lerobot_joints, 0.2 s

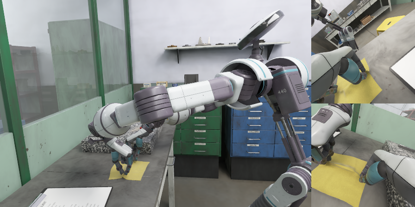R joints 91 -18 -93 77 -138 57 -115, 493 548 871, -16 19 -97, 73 69 1, 0, tips 21 48 155, 26 61 154, 9 56 79. L joints -48 86 51 92 113 -97 -142, 385 666 873, 2 -2 -100, 73 68 0, 0, tips 22 -49 151, 25 -69 153, 9 -56 79. Torso joints 472. Camera -533 1104 1401, 80 -56 -19, -58 -81 -4
{"right_j1.pos": 90.8, "right_j2.pos": -17.8, "right_j3.pos": -93.2, "right_j4.pos": 77.2, "right_j5.pos": -137.8, "right_j6.pos": 57.3, "right_j7.pos": -115.0, "right_grip.pos": 0, "right_thumb_x.pos": 20.9, "right_thumb_y.pos": 47.6, "right_thumb_z.pos": 154.5, "right_index_x.pos": 25.5, "right_index_y.pos": 61.3, "right_index_z.pos": 154.0, "right_middle_x.pos": 8.6, "right_middle_y.pos": 55.5, "right_middle_z.pos": 79.0, "left_j1.pos": -47.6, "left_j2.pos": 86.5, "left_j3.pos": 50.5, "left_j4.pos": 91.8, "left_j5.pos": 113.1, "left_j6.pos": -96.9, "left_j7.pos": -141.8, "left_grip.pos": 0, "left_thumb_x.pos": 22.2, "left_thumb_y.pos": -49.2, "left_thumb_z.pos": 151.4, "left_index_x.pos": 25.0, "left_index_y.pos": -69.2, "left_index_z.pos": 153.0, "left_middle_x.pos": 9.1, "left_middle_y.pos": -55.5, "left_middle_z.pos": 78.8, "t1.pos": 472.5}

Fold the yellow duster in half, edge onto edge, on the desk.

{"right_j1.pos": 91.4, "right_j2.pos": -17.4, "right_j3.pos": -92.9, "right_j4.pos": 78.8, "right_j5.pos": -137.5, "right_j6.pos": 58.4, "right_j7.pos": -114.4, "right_grip.pos": 0, "right_thumb_x.pos": 22.9, "right_thumb_y.pos": 64.1, "right_thumb_z.pos": 149.5, "right_index_x.pos": 27.3, "right_index_y.pos": 50.2, "right_index_z.pos": 150.0, "right_middle_x.pos": 8.6, "right_middle_y.pos": 55.6, "right_middle_z.pos": 79.0, "left_j1.pos": -46.7, "left_j2.pos": 85.3, "left_j3.pos": 51.2, "left_j4.pos": 93.2, "left_j5.pos": 112.7, "left_j6.pos": -98.3, "left_j7.pos": -140.6, "left_grip.pos": 0, "left_thumb_x.pos": 22.2, "left_thumb_y.pos": -54.3, "left_thumb_z.pos": 149.8, "left_index_x.pos": 25.4, "left_index_y.pos": -63.2, "left_index_z.pos": 151.0, "left_middle_x.pos": 9.0, "left_middle_y.pos": -54.9, "left_middle_z.pos": 79.3, "t1.pos": 472.6}
